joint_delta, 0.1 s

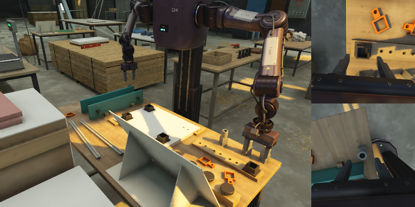R joints 74 127 -136 136 -36 -29 4, 94 -373 128, 0 1 -100, -97 26 0, 56. L joints 77 79 -119 70 -49 11 -102, 352 601 92, 0 0 -100, -13 -99 0, 65. Torso joints 879. Base. Camera 1128 744 625, -70 -58 -42, -65 76 1

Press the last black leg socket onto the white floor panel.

R501499501500498500502500 L451459493456551524519500 B500500500
